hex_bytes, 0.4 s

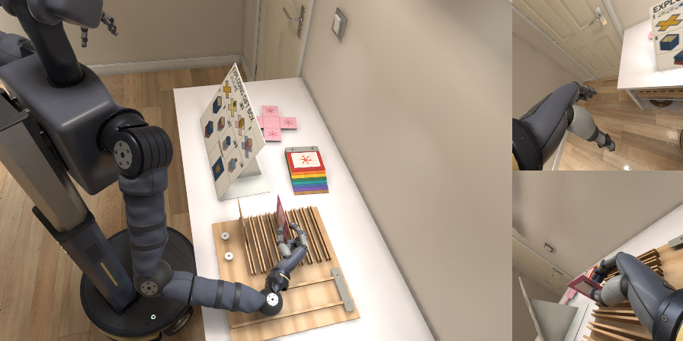R 150 902 509, -23 0 97, 97 -7 23, 16, tips 15 32 124, 23 62 125, 6 62 125, -10 40 66, -22 39 59. L -501 660 1096, 0 100 0, -66 0 -75, 96, tips 15 12 123, 21 -106 124, 4 -106 125, -13 -107 122, -28 -104 102. Base. Camera 1002, 5 78 63, 100 -6 0

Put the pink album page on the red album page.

800800800800800800EDE80083A7F98007CA7FF7F67B67FD800800800800800800800800800800800800000800800800800800800800800800800800800800800800800800800
